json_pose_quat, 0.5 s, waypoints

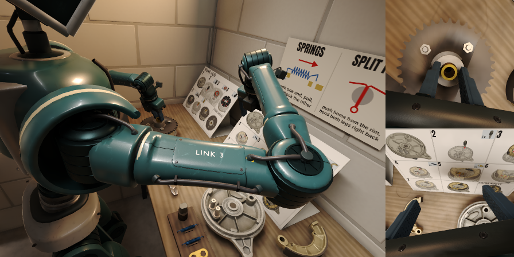R 536 -229 1154, 42 0 -91, 0 -100 0, 102. L 412 207 987, 35 9 -93, 25 -97 0, 30. Base. Camera 11 -512 1454, 55 64 -54, 78 -62 7
{"right": {"position": [0.536, -0.229, 1.154], "rotation": [0.002, 0.977, 0.002, 0.215], "gripper": 0.102}, "left": {"position": [0.412, 0.207, 0.987], "rotation": [0.023, -0.975, -0.126, -0.183], "gripper": 0.030}, "base": [0.000, 0.000, 0.000]}

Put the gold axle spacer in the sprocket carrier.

{"right": {"position": [0.536, -0.229, 1.155]}, "left": {"position": [0.411, 0.207, 1.006], "rotation": [0.024, -0.976, -0.125, -0.179], "gripper": 0.037}, "base": [0.000, 0.000, -0.001]}
